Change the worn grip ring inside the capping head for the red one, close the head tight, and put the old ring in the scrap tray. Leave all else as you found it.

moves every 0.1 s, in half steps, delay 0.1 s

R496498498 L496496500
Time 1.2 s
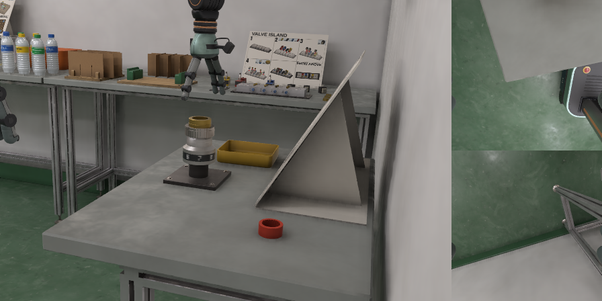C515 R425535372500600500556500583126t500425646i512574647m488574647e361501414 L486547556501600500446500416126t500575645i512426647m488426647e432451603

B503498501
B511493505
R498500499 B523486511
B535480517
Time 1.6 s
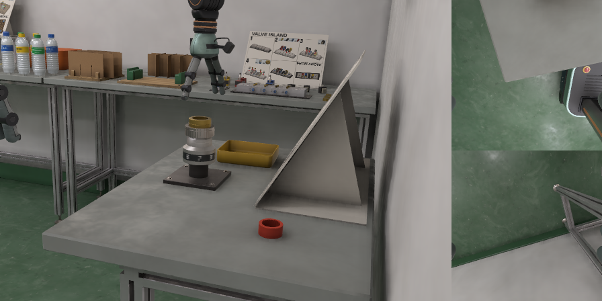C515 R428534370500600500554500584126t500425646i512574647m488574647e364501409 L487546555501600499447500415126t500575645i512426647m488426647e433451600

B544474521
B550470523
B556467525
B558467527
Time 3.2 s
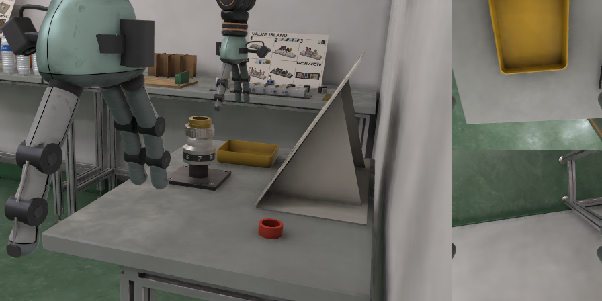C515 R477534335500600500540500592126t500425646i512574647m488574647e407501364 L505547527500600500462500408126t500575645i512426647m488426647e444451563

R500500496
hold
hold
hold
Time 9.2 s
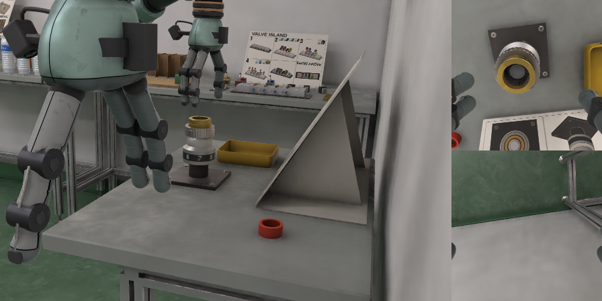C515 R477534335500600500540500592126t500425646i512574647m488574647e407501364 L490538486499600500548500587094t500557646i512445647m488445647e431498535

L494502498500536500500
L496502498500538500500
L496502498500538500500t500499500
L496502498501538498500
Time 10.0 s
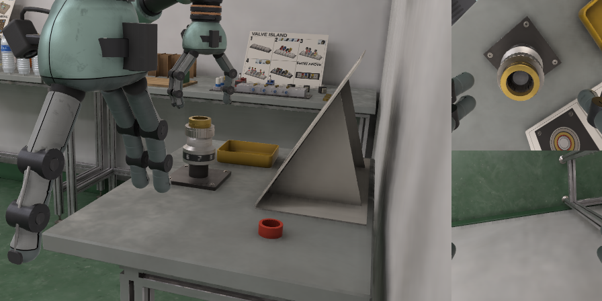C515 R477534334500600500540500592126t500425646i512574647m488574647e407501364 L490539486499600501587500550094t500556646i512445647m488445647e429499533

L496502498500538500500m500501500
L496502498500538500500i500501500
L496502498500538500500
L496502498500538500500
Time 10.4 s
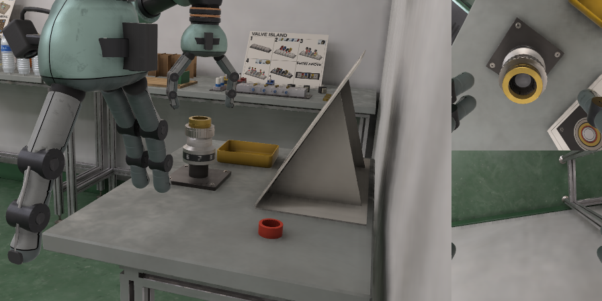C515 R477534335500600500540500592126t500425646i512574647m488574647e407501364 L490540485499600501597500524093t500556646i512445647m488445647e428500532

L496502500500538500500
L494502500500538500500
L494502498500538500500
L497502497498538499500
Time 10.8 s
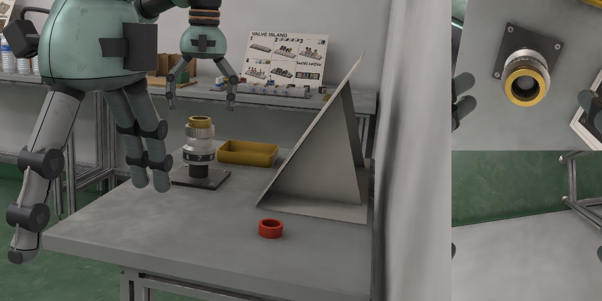C515 R477534335500600500540500592126t500425646i512574647m488574647e407501364 L489541485499600501600501493093t500556646i512446647m488446647e427501532

L497502497500536500500
L496502498501530498500
L496500498501522498500
L497498501500512500500
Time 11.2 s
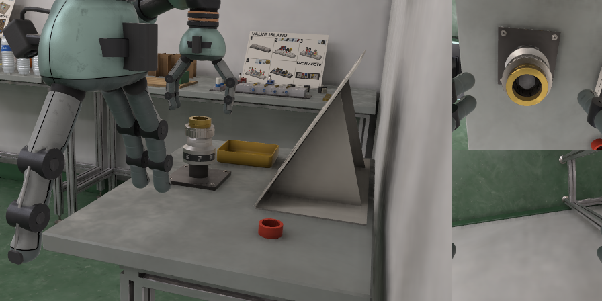C515 R477535335500600500540500592126t500425646i512574647m488574647e407501364 L489542484500600501596500472093t500556646i512446647m488446647e427502531

hold
hold
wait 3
L496496498
hold
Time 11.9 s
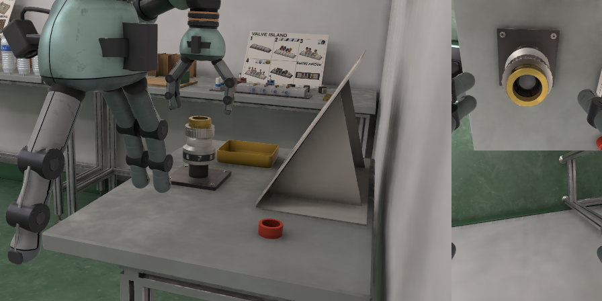C515 R477534335500600500540500592126t500425646i512574647m488574647e407501364 L489542484500600501595500469093t500556646i512446647m488446647e427501531

hold
L497498501
hold
L497500501i500499500
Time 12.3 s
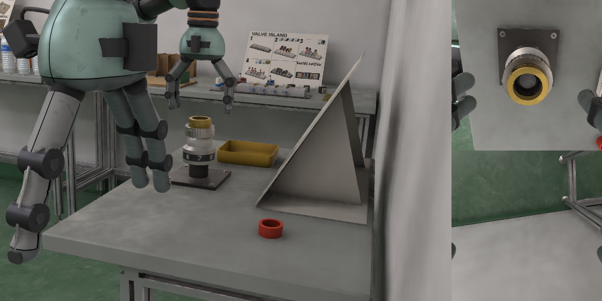C515 R477534335500600500540500592126t500425646i512574647m488574647e407501364 L489542484500600501595500469093t500556646i512446647m488446647e427501531

L498506499500502500500t500495500i500503500m500504500
L496516498500504500500t500497500m500503500
L497526497500508500500t500494500i500505500m500505500
L497534497500510500500t500485499i500512500m500512500
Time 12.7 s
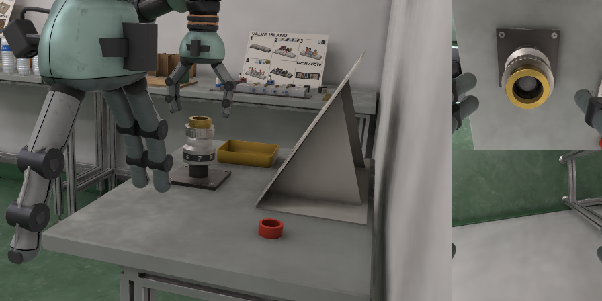C515 R477534335500600500540500592126t500425646i512574647m488574647e407501364 L489544484500600501594501467088t500553646i512448647m488448647e426502530

L496536498500510500500t500499500i500502500m500503500
L496534498501510498500t500492500i500508500m500509500
L496528498501510498500t500506500i500497500m500496500
L496520498
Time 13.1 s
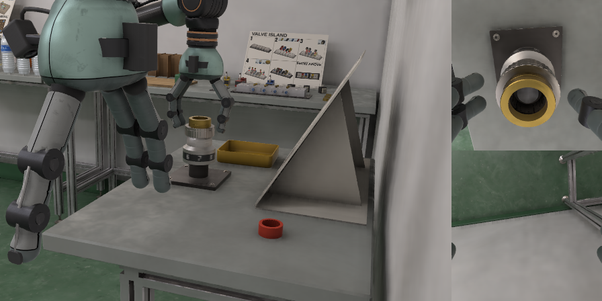C515 R477534335500600500540500592126t500425646i512574647m488574647e407501364 L489553483500600501591500459072t500545646i512455647m488456647e421505525

L498510499500504500500
hold
hold
hold
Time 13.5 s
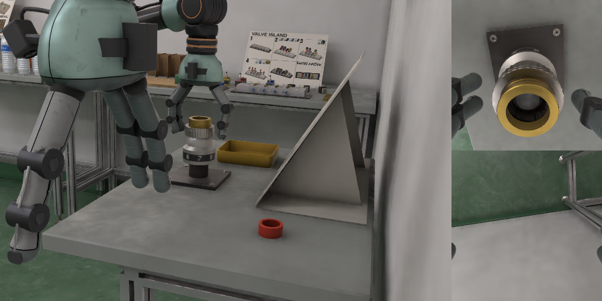C515 R477535335500600500540500592126t500425646i512574647m488574647e407501364 L489554483500600501591501458081t500550646i512452647m488451647e421506525

L498498499500498500500t500494500i500504500m500505500
L500498500500496500500t500490500i500509500m500509500
Lt500487500i500511500m500512500
L500498500i500512500m500512500
Lt500490500i500511500m500511500
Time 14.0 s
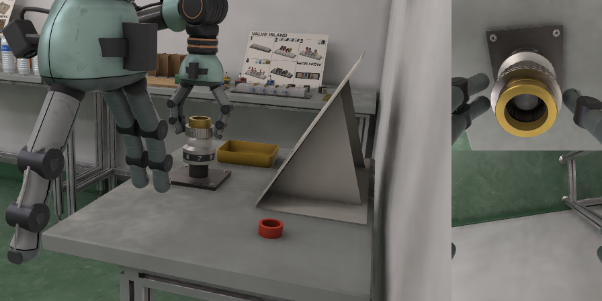C515 R477534335500600500540500592126t500425646i512574647m488574647e407501364 L489554483500600501591501459062t500540646i512460647m488460647e421506524

Lt500492499i500507499m500507499
Lt500480495i500515497m500515497
Lt500468489i500525493m500524494
Lt500465487i500527492m500526493
Lt500465487i500529492m500528492
Lt500467488i500528493m500527493
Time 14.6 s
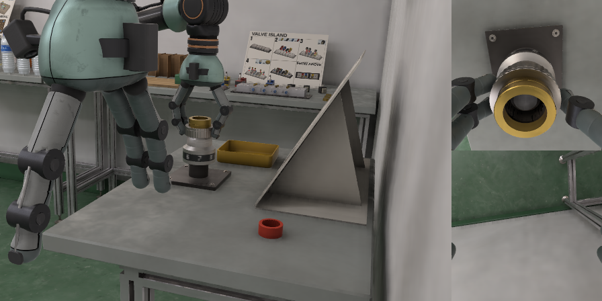C515 R477534335500600500540500592126t500425646i512574647m488574647e407501364 L489554483500600501591501459050t500534645i512466646m488467646e421506524

Lt500468489i500527493m500526493
Lt500469489i500525493m500524493
Lt500470490m500524494
Li500524494m500523494
hold
L498498499499498497500t500471491
L498498499499492497500
L498498499500482500500
L498498499500472500500i500523494m500522494
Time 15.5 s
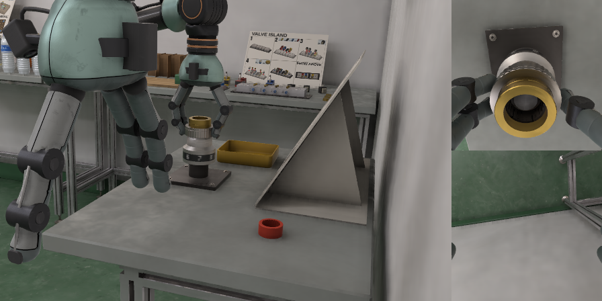C515 R477534335500600500540500592126t500425646i512574647m488574647e407501364 L489554483500600501593500463050t500534645i512466646m488467646e421506525

L497498501500464500500
L497498501500462500500
L497496501500460500500
L498498499501460498500
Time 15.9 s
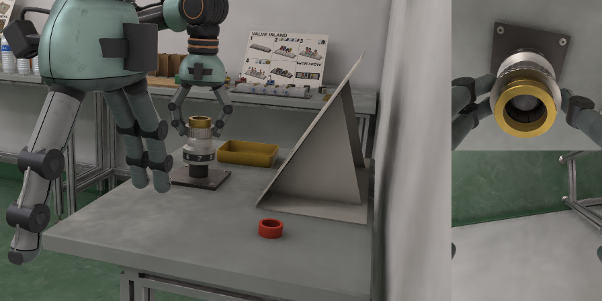C515 R477535334500600500540500592126t500425646i512574647m488574647e407501364 L489554483499600501600501491050t500534645i512466646m488467646e422506525

L498498499501460498500
L498496499500460500500
L498496499498462499500
L496496498500460500500
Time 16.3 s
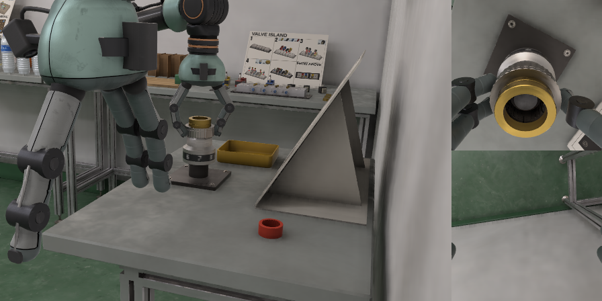C515 R477534335500600500540500592126t500425646i512574647m488574647e407501364 L489554484499600501599501516050t500534645i512466646m488467646e421506524

L496496498501460498500
L496498498501460498500
L496498498500460500500
L496496498500462500500
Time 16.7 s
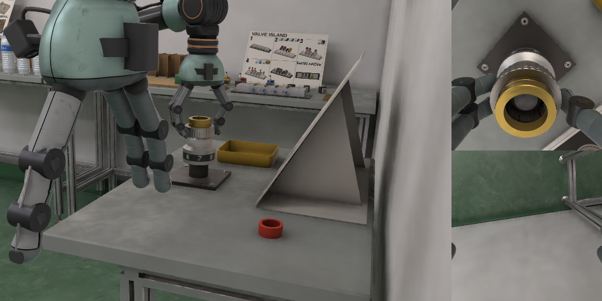C515 R477534335500600500540500592126t500425646i512574647m488574647e407501364 L489554484499600501589500546050t500534645i512466646m488467646e421506524

L496496498500462500500
L496496498500460500500
L496496498500460500500
L498498499501460498500
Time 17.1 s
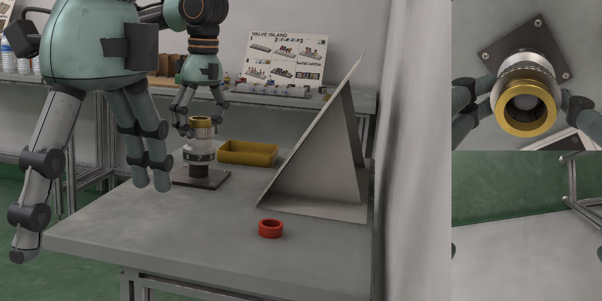C515 R477534335500600500540500592126t500425646i512574647m488574647e407501364 L489554484499600501574501567050t500534645i512466646m488467646e421506525

L498498499501460498500
L497496497500462500500
L499498497500462500500
L499498497500468500500
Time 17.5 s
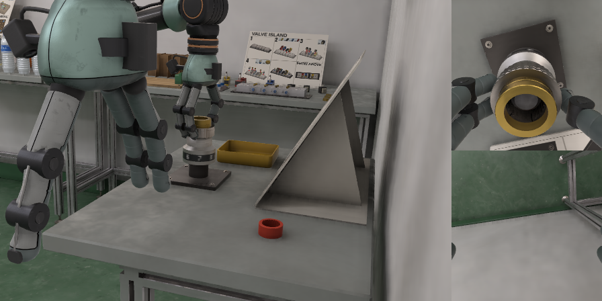C515 R477534335500600500540500592126t500425646i512574647m488574647e407501364 L488554484499600500550500587050t500534645i512466646m488467646e422506525

L497496497500476500500
hold
hold
L497496497501500498500
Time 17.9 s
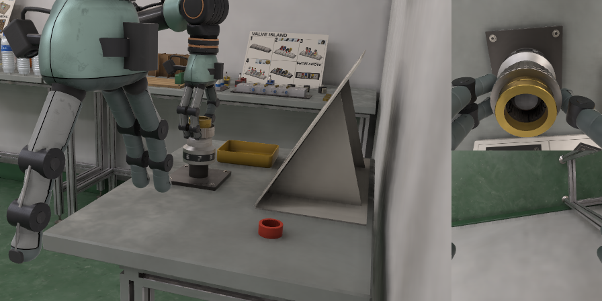C515 R477534335500600500540500592126t500425646i512574647m488574647e407501364 L488554484498600500540500591050t500534645i512466646m488467646e422506525

hold
hold
L497498497500492500500
L497498497500484500500
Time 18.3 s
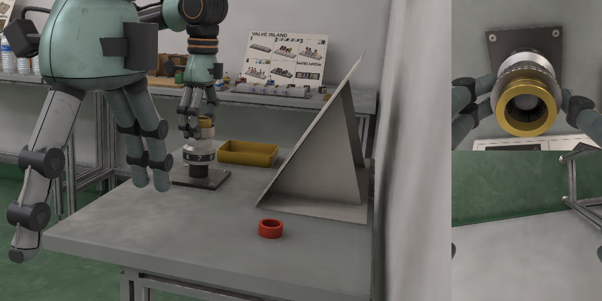C515 R477534335500600500540500592126t500425646i512574647m488574647e407501364 L488554484499600501538500592050t500534645i512467646m488467646e421506524

L497498497500474500500
L497496497500466500500
L497496497500460500500
L496496498500460500500
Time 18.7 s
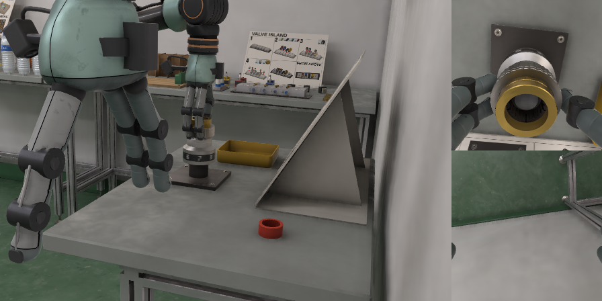C515 R477534335500600500540500592126t500425646i512574647m488574647e407501364 L488554484499600500516500599050t500534645i512467646m488467646e421506524

L497496497500460500500
L497496497501460498500
L497496497501462498500
L497496497498460499500
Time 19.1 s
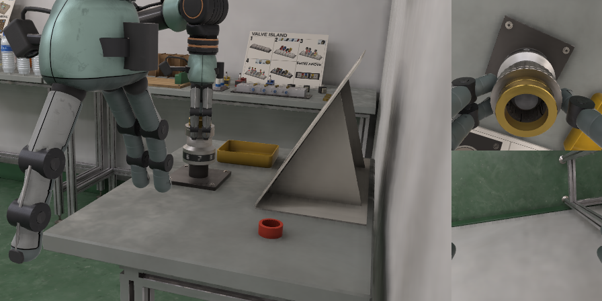C515 R477534335500600500540500592126t500425646i512574647m488574647e407501364 L488554484499600500491500600050t500534645i512467646m488467646e421506525

L499496497500460500500
L499498497500460500500
L497496497500460500500
L497496497500460500500
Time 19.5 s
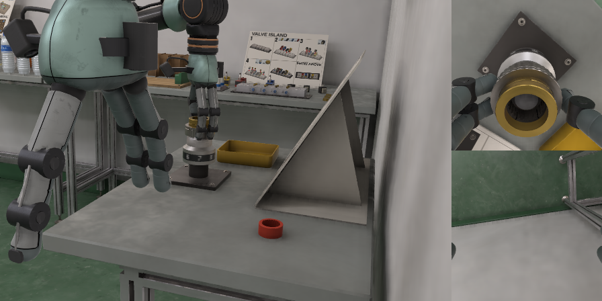C515 R477534335500600500540500592126t500425646i512574647m488574647e407501364 L488554484499600500459500591050t500534645i512467646m488467646e421505525

L499496497500460500500
L499496497500462500500
L499496497501460498500
L499496497501460498500
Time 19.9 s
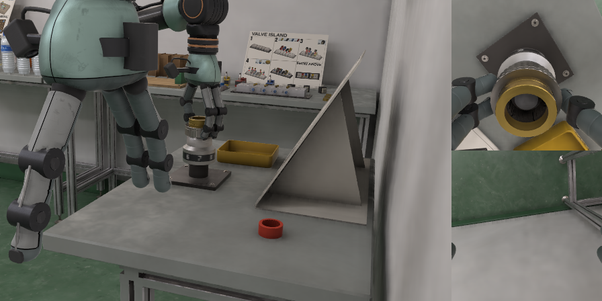C515 R477534335500600500540500592126t500425646i512574647m488574647e407501364 L487554484499600499435500576050t500534645i512467646m488467646e421505525

L497496497500460500500
L497496497500462500500
L499496497500460500500
L499496497500460500500
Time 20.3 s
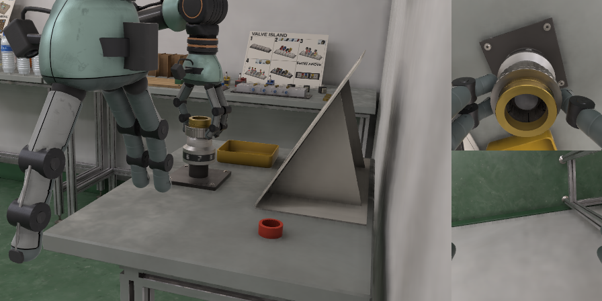C515 R477534335500600500540500592126t500425646i512574647m488574647e407501364 L487554483499600499416500555050t500534645i512467646m488467646e421505525

L499496497500460500500
L500496496500460500500
L500496496500460500500
L499496497501460498500
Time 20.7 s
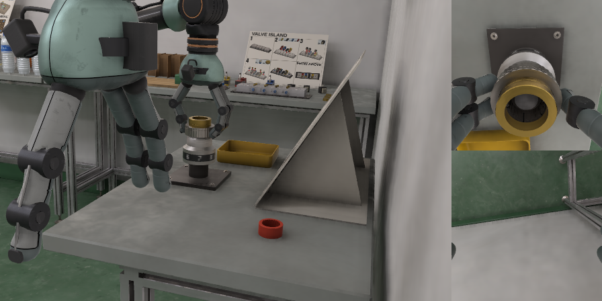C515 R477534335500600500540500592126t500425646i512574647m488574647e407501364 L487554483499600499404500528050t500534645i512467646m488467646e421505525

L499496497501460498500
L499496497500460500500
L501496498500462500500
L501496498498462499500
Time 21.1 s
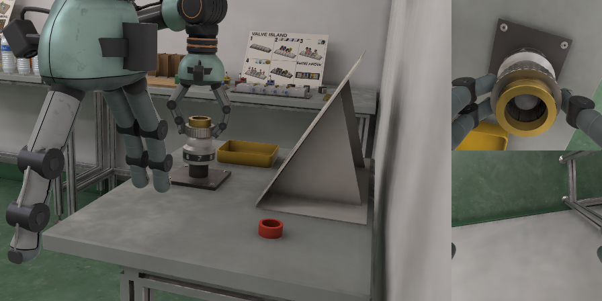C515 R477534335500600500540500592126t500425646i512574647m488574647e407501364 L487554483500600500400500503050t500534645i512467646m488467646e421505525

L499496497498468499500
L502496496500478500500
L502496496500488500500
hold
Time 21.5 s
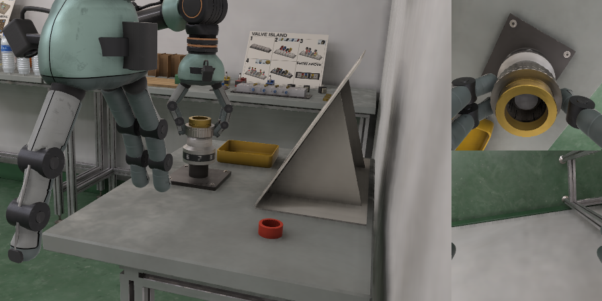C515 R477534335500600500540500592126t500425646i512574647m488574647e407501364 L487554483500600499401500483050t500535645i512467646m488467646e421505525

hold
L501496498500492500500
L501496498500484500500
L501496498501474498500
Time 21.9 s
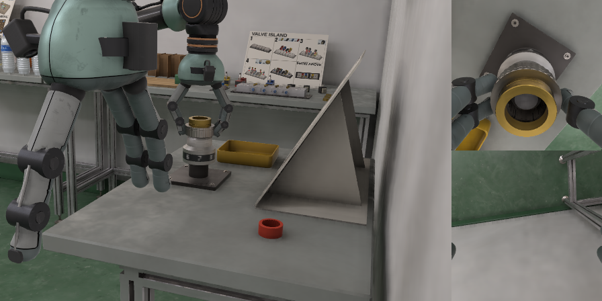C515 R477534335500600500540500592126t500425646i512574647m488574647e407501364 L487554483500600499402500478050t500534645i512467646m488467646e421505525

L501496498501466498500
L501496498500462500500
L501496498500462500500
L501496498500460500500
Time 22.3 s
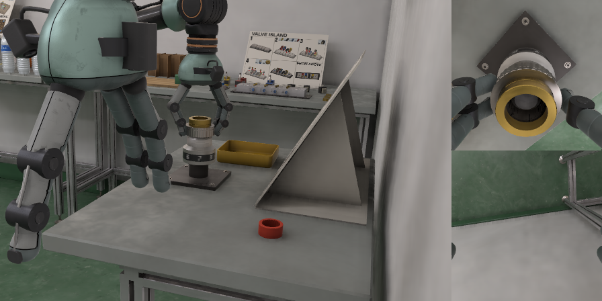C515 R477534335500600500540500592126t500425646i512574647m488574647e407501364 L488554483500600500412500452050t500534645i512467646m488467646e421505525

L501496498500462500500
L501496498500462500500
L501496498501462498500
L501494498499460497500
